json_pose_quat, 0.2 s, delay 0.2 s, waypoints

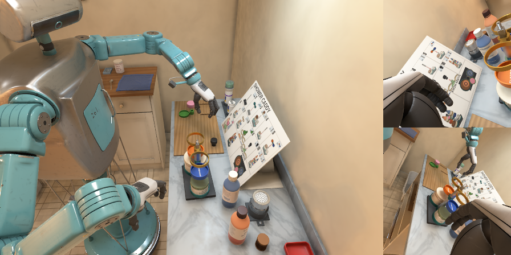R 334 -380 252, 0 1 -100, 50 86 1, 85, tips 15 -3 124, 22 97 125, 4 97 125. L 527 67 220, 1 0 -100, -84 55 0, 38, tips 15 -20 124, 21 -74 125, 4 -74 125. Base. Camera 448 -691 787, 2 76 -65, 100 -5 -3
{"right": {"position": [0.334, -0.380, 0.252], "rotation": [0.000, 0.260, 0.966, 0.003], "gripper": 0.085, "thumb": [0.015, -0.003, 0.124], "index": [0.022, 0.097, 0.125], "middle": [0.004, 0.097, 0.125]}, "left": {"position": [0.527, 0.067, 0.220], "rotation": [0.002, -0.475, 0.880, -0.001], "gripper": 0.038, "thumb": [0.015, -0.020, 0.124], "index": [0.021, -0.074, 0.125], "middle": [0.004, -0.074, 0.125]}, "base": [0.000, 0.000, 0.000]}

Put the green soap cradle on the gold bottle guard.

{"right": {"rotation": [0.000, 0.260, 0.966, 0.002], "index": [0.021, 0.097, 0.125]}, "left": {"position": [0.530, 0.160, 0.181], "rotation": [0.001, -0.379, 0.926, -0.003], "gripper": 0.039, "thumb": [0.015, -0.022, 0.124], "index": [0.021, -0.073, 0.125], "middle": [0.004, -0.073, 0.125]}}
